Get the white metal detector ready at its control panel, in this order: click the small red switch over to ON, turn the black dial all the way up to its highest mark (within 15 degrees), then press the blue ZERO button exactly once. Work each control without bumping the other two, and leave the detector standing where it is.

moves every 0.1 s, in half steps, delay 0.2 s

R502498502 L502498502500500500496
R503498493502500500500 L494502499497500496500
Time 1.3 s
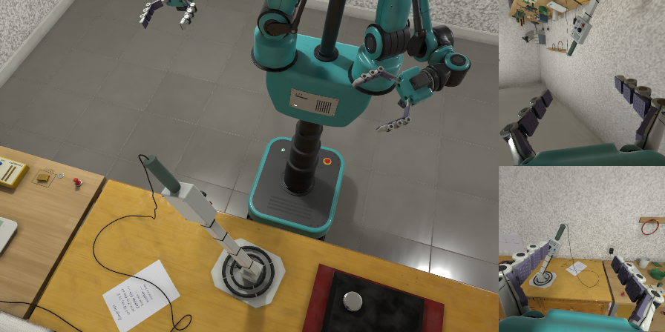C560 R434684471475507403405520526116e533625513 L567687402410507458542532415116e596625507

R507502479506498497492 L479510495492502489489
R509508458509496492500 L460522489486504480500
R512514437512494490487 L442532483483506470494
R514518425516494487500 L432540479480506463500
R515520418518494487495 L425542476477506461493
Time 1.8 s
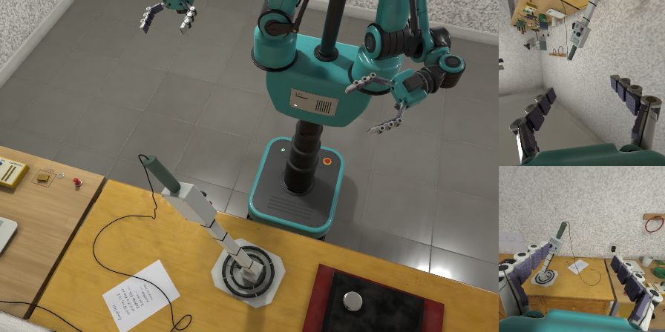C560 R435687462478514403406522525103e536625514 L559692399410515459543520412098e598625507

R517520420518494487500 L425544476475506460500
R517518420518494487495 L425542478475506460494
R517518420518494487500 L427542478475506460500
R517518418518494487495 L427542478475508462493
R515518418518494487500 L427542476475508462500
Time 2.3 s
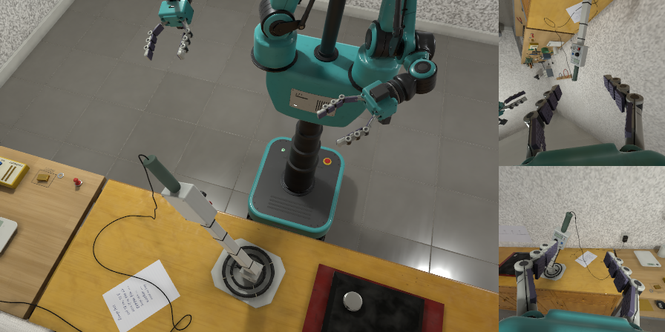C560 R437691446484528405407528524092e538626519 L544701394415532459541494409085e603624505

R514520416518492487495 L425542476475506462493
R515520418518492487500 L425542476475506460500
R515520418518494487495 L425540476477506459494
R515518418518494487500 L427540476477506459500
R517518418518494487495 L427540474477508461493
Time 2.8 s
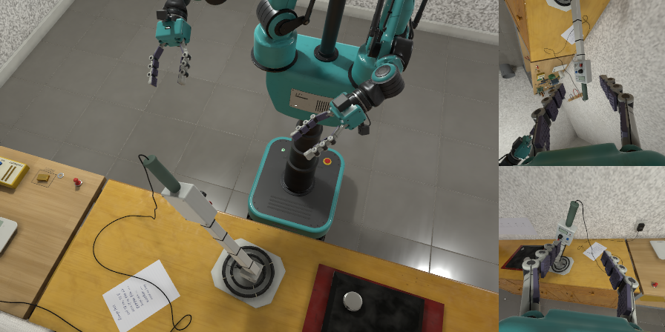C560 R440696427492542409409534523076e531624523 L527711388424549456530466411064e604623496

R516518416518492485500 L427540474475508462500
R516520416518492485495 L425538474475508462494
R514520416516494487500 L425538476475506462500
R515520418516494487495 L425538476475506462493
R517518418516494487500 L427536476475506462500
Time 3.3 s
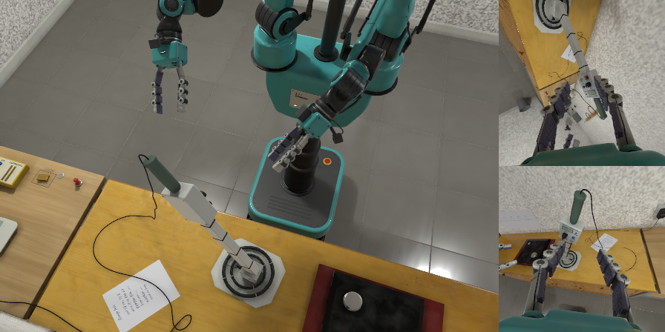C560 R443701408502554416412541524066e519623518 L511721382438561450512445418050e597624483

R517518418518492487496 L427536476477508459494
R517518418518492487500 L429536475477508461500
R515518422516494487494 L431534475478506463496
R514516429514494487500 L437532478478506467500
R514514437512494490500 L444526481481506471496
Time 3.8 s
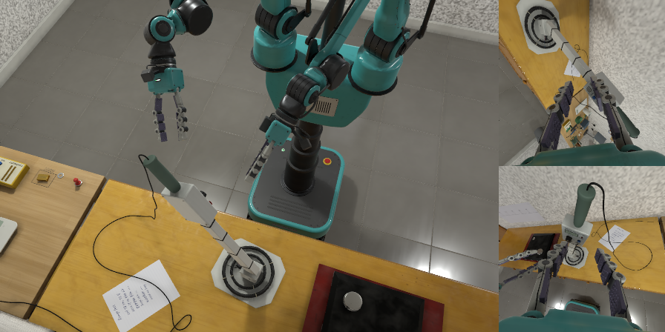C560 R446707388513564425415547525050e507624507 L493730376456567440487429430033e582627471

R514510449511496492500 L455522485484504474500
R511508460509496494500 L463516488488504480500
R509504470507498495500 L474512492491502485500
R507500481 L483506497494502491500
R507498491 L492502499
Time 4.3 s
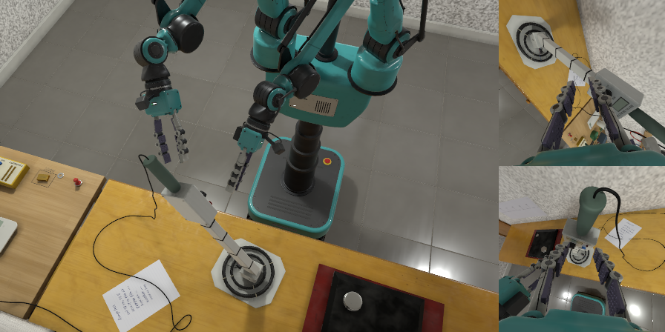C560 R448709378519569430417549526050e500627497 L484735373465567435474426438028e571633465

L500498500498500498500
L502496502
hold
hold
hold
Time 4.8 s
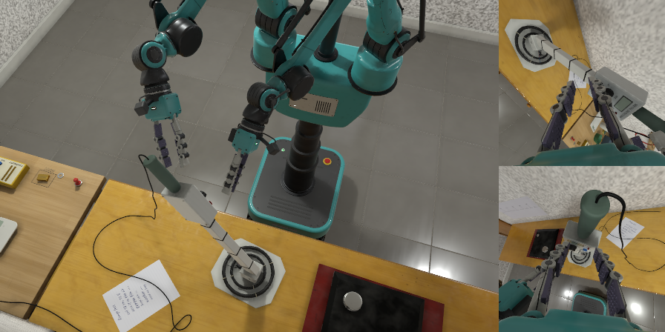C560 R448710377519569430417550527050e500627496 L482736372466567434472426439028e569633465

hold
R504494501 L504494501
R507492503 L507494503
hold
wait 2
L502496502
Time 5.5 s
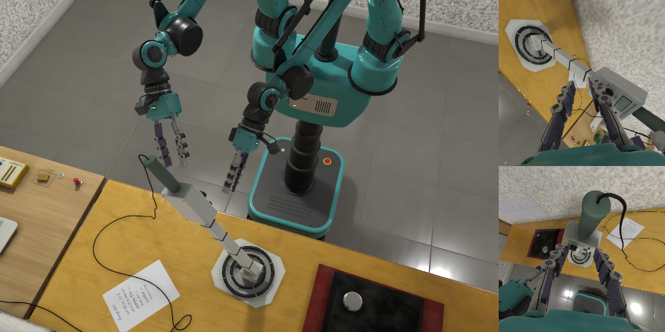C560 R448709377519569430417550527050e500627497 L483735372466567434472426439028e569633465

hold
R501498492
R495502472
R490506453
R486508441502500500500
R489506445
R493502459
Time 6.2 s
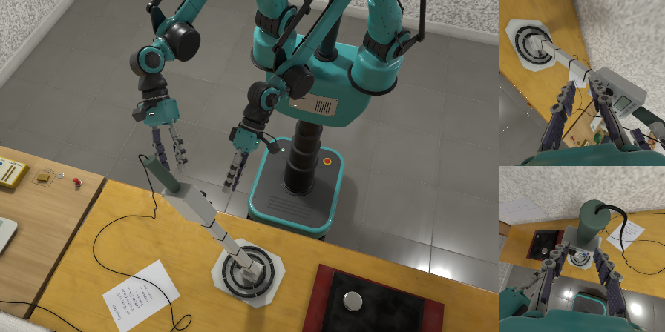C560 R446711369520570431418550527050e497629491 L482735372466567434472426439028e569633465

R498498476
hold
R502496498
hold
R504498499498500500474
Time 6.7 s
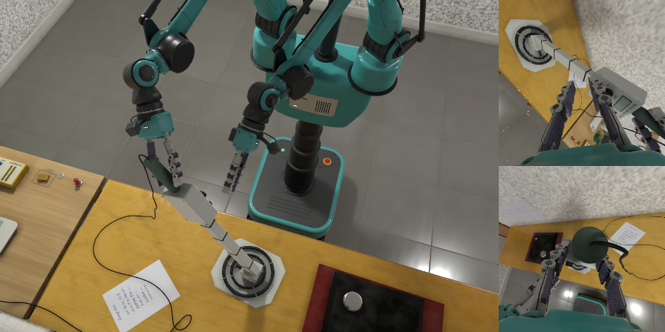C560 R445711364520570431418550527050e494631487 L483735373466567434472426439028e569633465

R504496501
hold
hold
hold
hold
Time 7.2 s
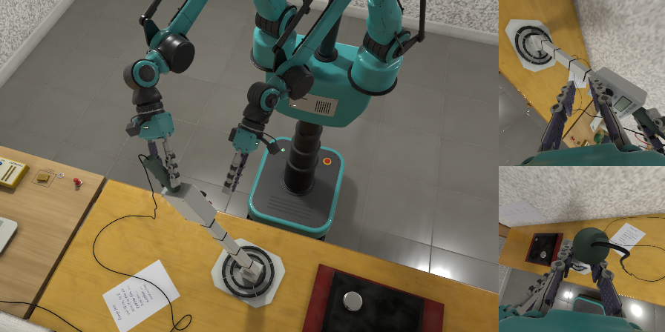C560 R445711364519569431418550527030e494631487 L483735372466567434472426439028e569633465

R502496502500500502492
hold
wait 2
L497500494
L491506485
L484512474
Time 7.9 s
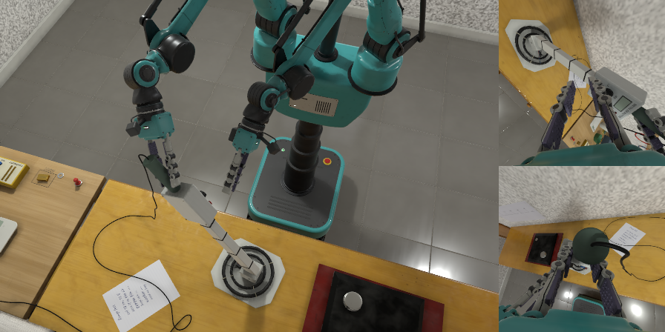C560 R445711364519569431418550527030e494631487 L483735372466567434472426439028e569633465

L481516469
L478518465
L478518467
L480514479
L483512493
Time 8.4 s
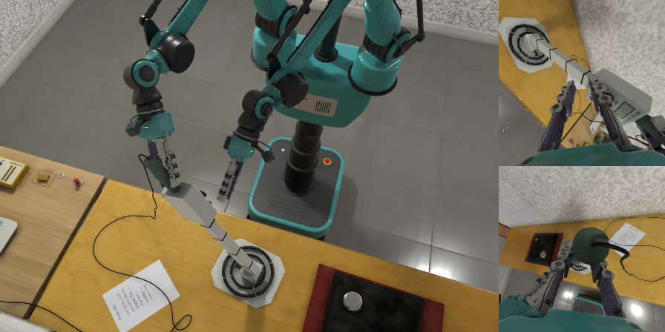C560 R445711364520569431418550527030e494631487 L477740365466567434472426439028e564638460

L485508505
L485508509
L489506510
L493502507
L497500505
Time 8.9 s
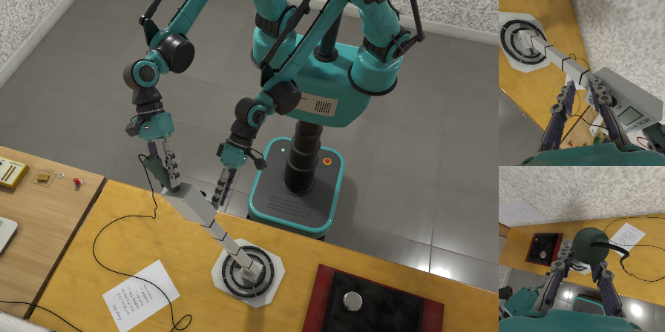C560 R445711364520569431418550527030e494631487 L474742365466567434472426439028e560640458

hold
hold
hold
L510496509493504495500
L514494514485506492500
L520492521472510489500
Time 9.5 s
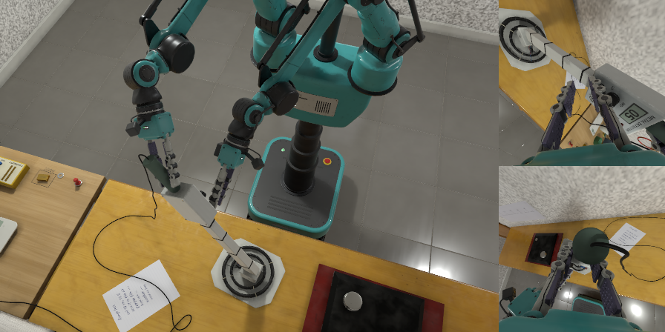C560 R445711364520569431418550527030e494631487 L473743365466567434472425439028e560641458

L522490525463510486500
L516488522459512483500
L505486517459512483500
L496482511458514481500
L491480508458514481500
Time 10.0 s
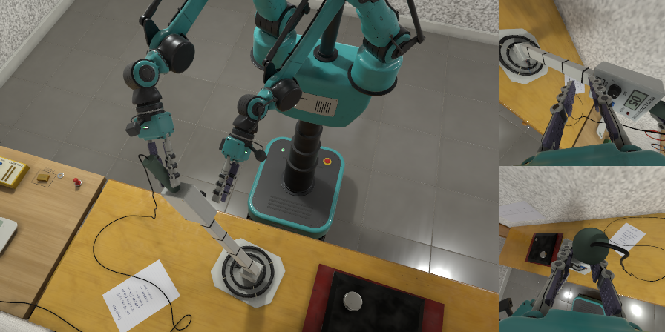C560 R445711364520569431418550527030e494631487 L476741370466551421459417464028e557641460

L489478506456514481500
L489478506457512483500
L487478508457512483500
L487476506459512483500
L487476506459514483500
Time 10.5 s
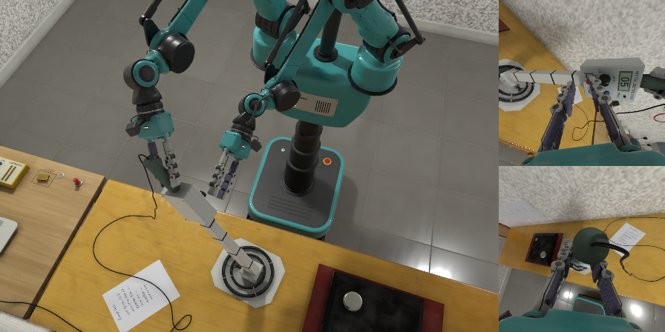C560 R445711364520569431418550527030e494631487 L473738371463529411445417496028e551646460

L489476506461512482500
L491480506463512484500
L491482506469510487500
L493484505474508490500
L495486505481506493500
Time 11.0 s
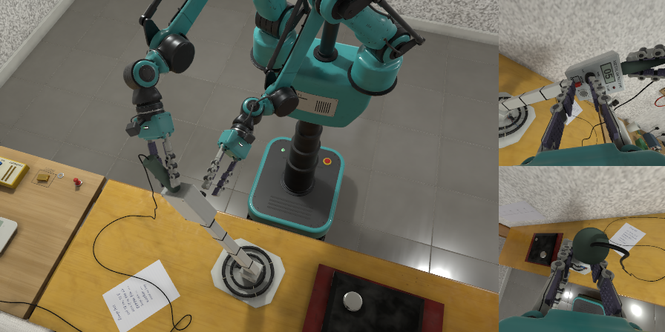C560 R445711364520569431418550527030e494631487 L470734372457508410436427524028e545652457

L498490502485504494500
L500492502
L502494502496502499500
L502494502
hold
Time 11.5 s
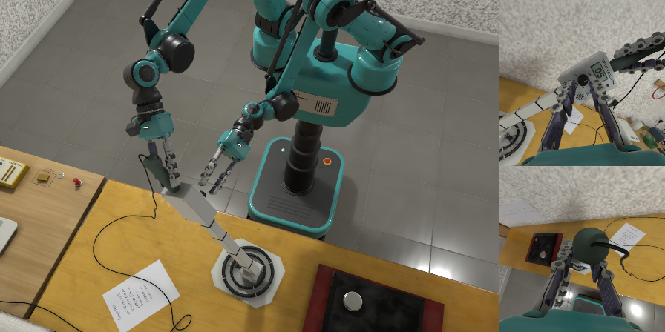C560 R445711364520569431418550527030e494631487 L469732372455501411434433533028e544654456

hold
hold
L499496494498500500500
L496496488
L493496483
L495494481
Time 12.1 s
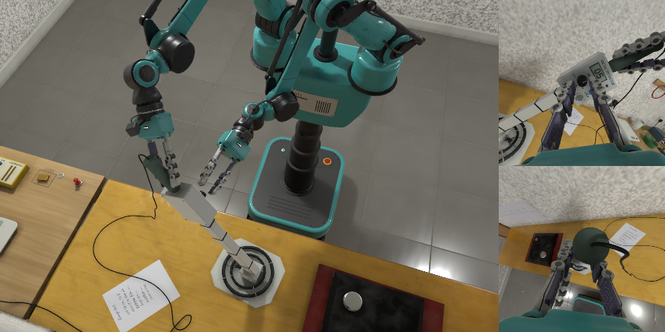C560 R445711364519569431418550527030e494631487 L468732371454500411434433534028e544655456

L495494485
L498496490
hold
hold
hold
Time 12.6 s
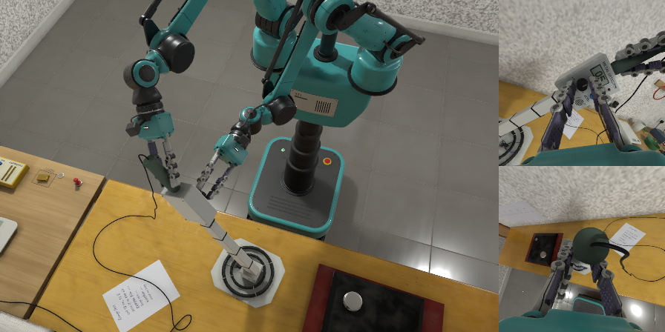C560 R445711364519569431418550527030e494631487 L467732368455500411434433534028e544655454

L502496502500498500489
hold
hold
hold
L502496502491500485500
L502494502479500457500
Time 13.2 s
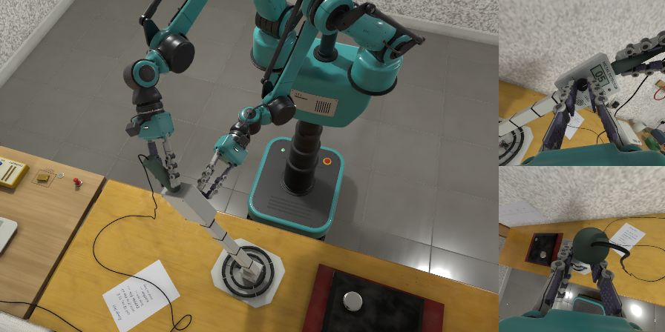C560 R445711364519569431417550527030e494631487 L467732368455500411433433534021e543656454

L500494502463500425500
L501494504451500403500
L499496504445500392500
L499496504443500388500
L499496504442500386500
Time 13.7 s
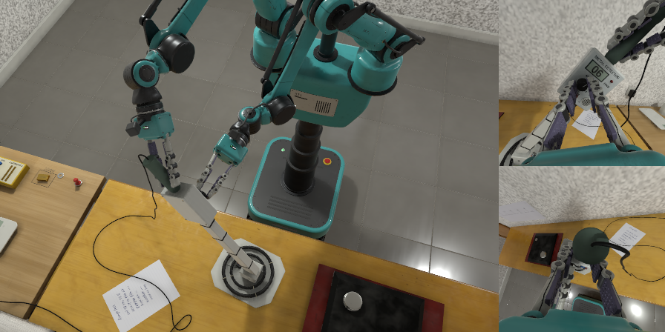C560 R445711364519569431417550527030e494631487 L466731368455500411413478544021e543655455

L499498504442500384500
L499498504442500384500
L501500504442500384500
L500500502445500392500
L500500502451500403500
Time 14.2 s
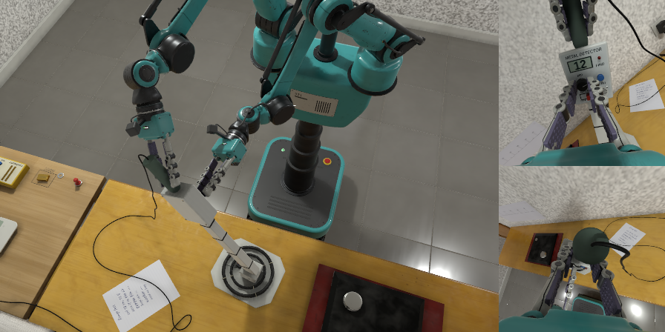C560 R445711364519569431417550527030e494631487 L465732368455500411434568533021e543656455

L502498502464500429500
L502498502479500461500
hold
L502496502497500496500
hold
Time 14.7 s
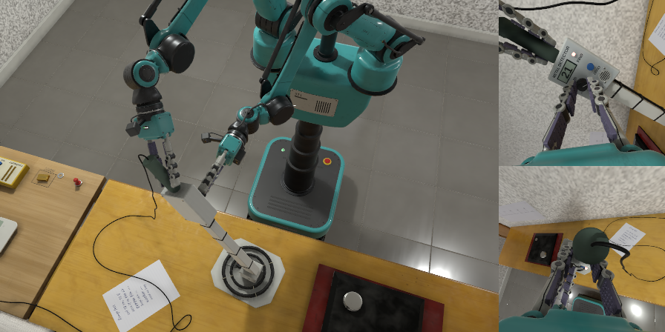C560 R445711364519569431417550527030e494631487 L465732368455500411483598509021e543656455

hold
hold
L502496502500500500514
L502496502500500500508
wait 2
L504496501
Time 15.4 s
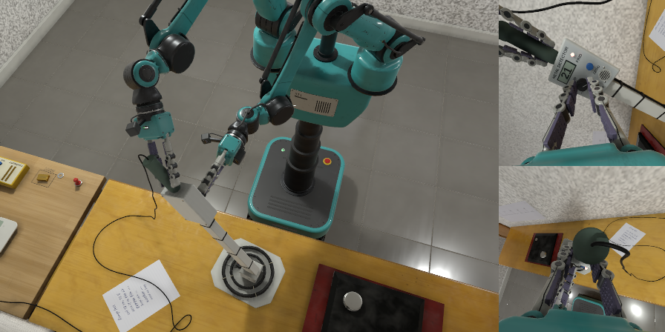C560 R445711364519569431417550527030e494631487 L465732369455500411483598508025e543656455

hold
L507496505
L508496511500500498500
L510496521506502497500
L511498529513502494500
L507500529520504488492
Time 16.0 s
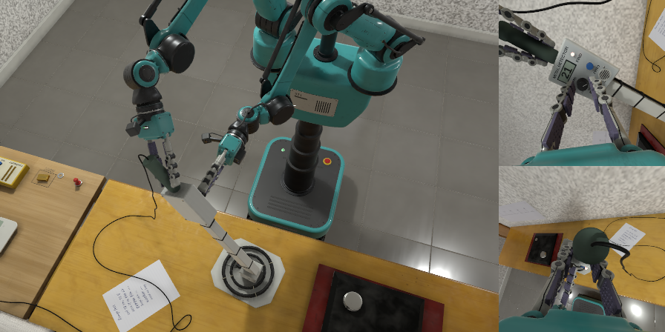C560 R445711364519569431417550527030e494631487 L466732370455501411485598509029e543655456

L500502522528506483500
L492502513534506482487
L489504510537508480500
L488504510537508480495
L488504510537508480500
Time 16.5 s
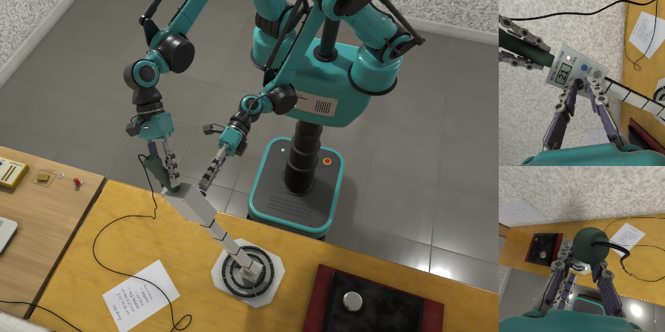C560 R445711364519569431417550527030e494631487 L465733374453521414495596527016e551646461

L488502510535508482497
L487502508535508482500
L489502508534506482495
L491500508530506485500
L493500507524506488500
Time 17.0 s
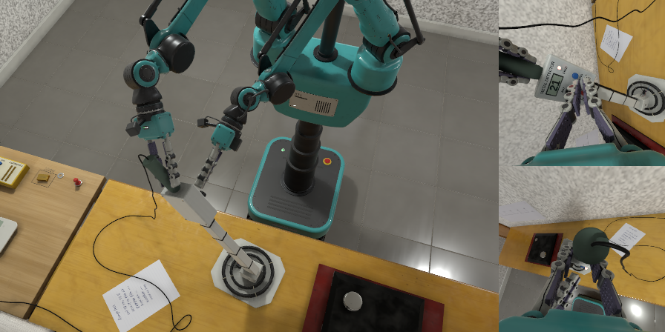C560 R445711364519569430417550527030e494631487 L461735375455553428512584554000e558639463

L495500505519504491500
L497500505515504491500
L498498502509502494500
L500496502506502497500
hold
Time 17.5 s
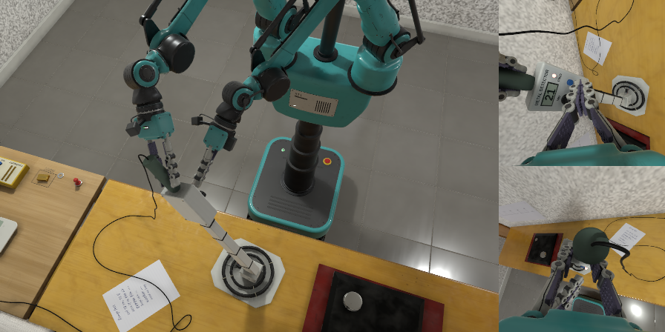C560 R445711364519569431417550527030e494631487 L460736376457565437520574564000e560639463

hold
hold
L499496492
L495498483500498500500
L490498475
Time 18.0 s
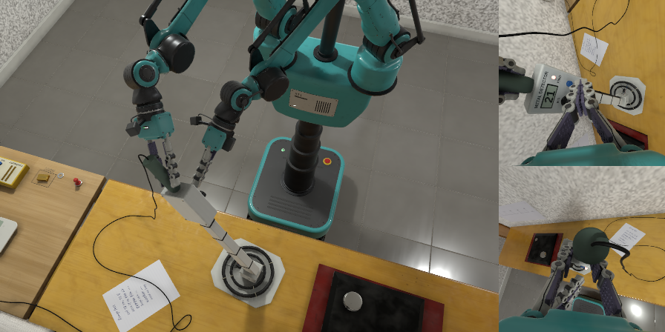C560 R445711364519569431417550527030e494631487 L459736376458567439521573565000e560639463

L490498475
L493496481
L495496485500500502500
L496496488
L499496492
